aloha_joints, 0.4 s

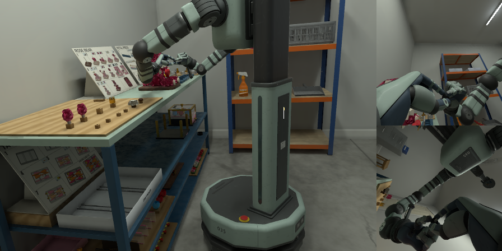R joints 60 23 77 57 -67 -76 -120, 471 9 937, 18 98 -7, -80 19 57, 3, tips 13 29 104, 13 52 105, 6 37 56, -8 35 50. L joints 58 38 83 76 -39 -55 -60, 473 23 939, -32 -93 -21, -49 35 -80, 3, tips 13 -27 105, 13 -50 106, 5 -37 57, -8 -34 51. Torso joints 714. Base. Camera -673 1115 1026, 67 -69 -28, -73 -68 -7
[1.004, 0.657, 1.457, 1.331, -0.679, -0.955, -1.040, 0.04, 0.013, -0.027, 0.105, 0.013, -0.050, 0.106, 0.005, -0.037, 0.057, -0.008, -0.034, 0.051, 1.054, 0.408, 1.341, 0.988, -1.176, -1.323, -2.098, 0.04, 0.013, 0.029, 0.104, 0.013, 0.052, 0.105, 0.006, 0.037, 0.056, -0.008, 0.035, 0.050, 0.714, 0.000, 0.000, 0.000]

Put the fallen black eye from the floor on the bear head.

[1.004, 0.657, 1.456, 1.331, -0.679, -0.955, -1.040, 0.00, 0.013, -0.034, 0.103, 0.014, -0.043, 0.104, 0.005, -0.037, 0.056, -0.008, -0.034, 0.050, 1.054, 0.408, 1.340, 0.988, -1.177, -1.322, -2.098, 0.05, 0.013, 0.028, 0.104, 0.013, 0.053, 0.105, 0.005, 0.037, 0.056, -0.008, 0.034, 0.050, 0.714, 0.000, 0.000, 0.000]
